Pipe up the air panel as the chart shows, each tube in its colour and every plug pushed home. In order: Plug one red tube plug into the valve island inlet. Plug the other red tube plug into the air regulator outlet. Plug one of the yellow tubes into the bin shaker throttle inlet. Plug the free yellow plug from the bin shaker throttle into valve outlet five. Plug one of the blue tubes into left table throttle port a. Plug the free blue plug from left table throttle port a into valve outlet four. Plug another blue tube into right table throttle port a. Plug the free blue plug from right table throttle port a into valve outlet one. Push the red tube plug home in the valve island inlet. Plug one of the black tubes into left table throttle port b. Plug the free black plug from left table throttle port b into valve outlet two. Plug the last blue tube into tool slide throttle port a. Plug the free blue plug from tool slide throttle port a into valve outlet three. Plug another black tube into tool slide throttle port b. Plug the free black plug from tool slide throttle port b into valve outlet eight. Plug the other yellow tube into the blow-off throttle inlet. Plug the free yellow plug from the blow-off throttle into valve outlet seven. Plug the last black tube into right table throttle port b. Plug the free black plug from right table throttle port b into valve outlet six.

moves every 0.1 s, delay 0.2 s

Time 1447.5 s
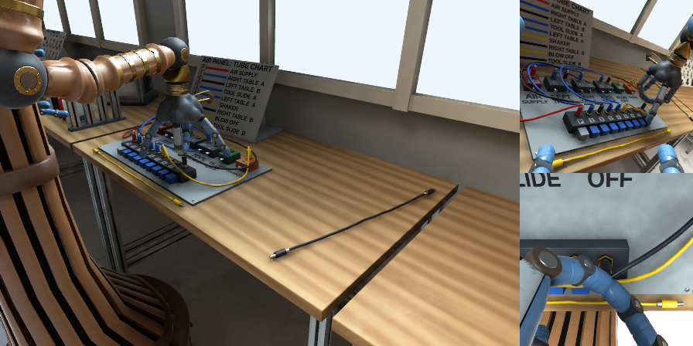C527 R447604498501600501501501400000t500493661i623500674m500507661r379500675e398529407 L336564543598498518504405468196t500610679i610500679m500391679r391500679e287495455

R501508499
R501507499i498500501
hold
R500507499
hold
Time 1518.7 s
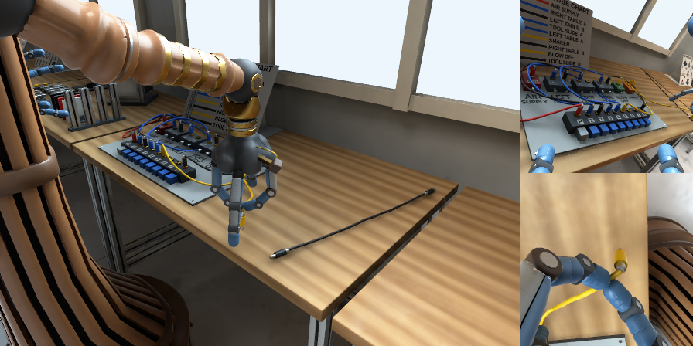C527 R495606425501600500401501513000t500492665i621500674m500510665r379500674e433495352 L337564543598498518504405468196t500610679i610500679m500391679r391500679e287495455

hold
hold
hold
hold
hold
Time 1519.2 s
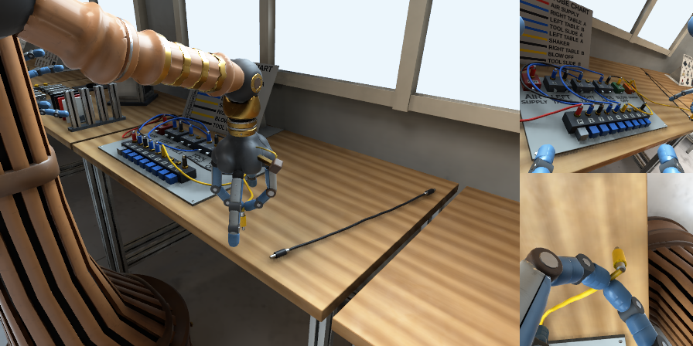C527 R495606425501600500401501513000t500492665i621500674m500510665r379500674e433495352 L337564543598498518504405468196t500610679i610500679m500391679r391500679e287495455

hold
hold
hold
hold
hold
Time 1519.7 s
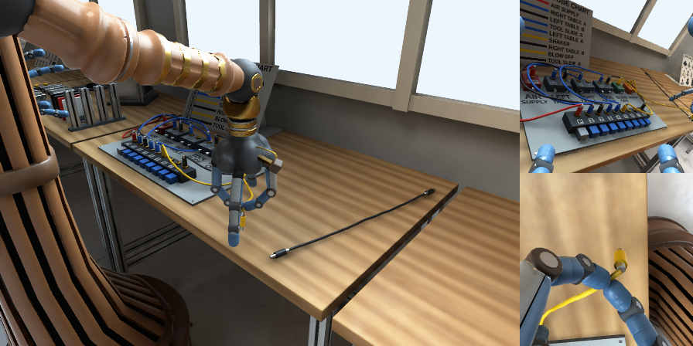C527 R495606425501600500401501513000t500492665i621500674m500510665r379500674e433495352 L337564543598498518504405468196t500610679i610500679m500391679r391500679e287495455

hold
hold
hold
hold
hold
